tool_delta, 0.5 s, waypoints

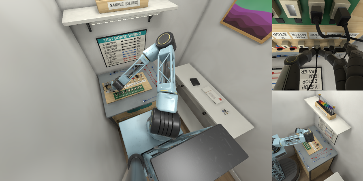R -226 832 610, -29 77 57, -93 -7 -37, 9, tips 0 -19 176, 30 94 177, 0 13 178, -30 94 176. Base. Camera 901, 0 84 54, 100 0 0

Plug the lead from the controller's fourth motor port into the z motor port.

R503500503500500500491t500512495i500499500m500481491r500500501 B500500500
